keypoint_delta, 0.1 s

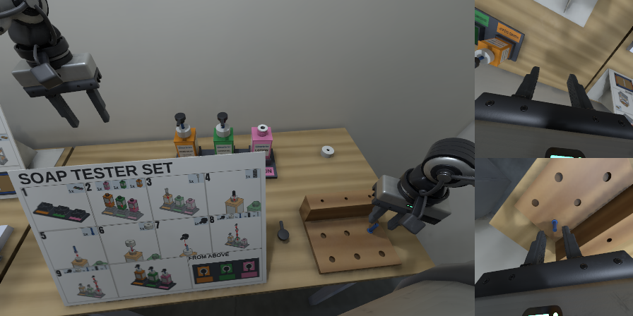R 332 465 218, 0 100 0, -91 0 40, 30. L -313 287 364, 0 100 0, -96 0 -28, 50. Base. Head -17 49. Camera 539, 0 75 66, 100 0 0

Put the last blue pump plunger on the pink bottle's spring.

R500501501 L500500500 B500500500
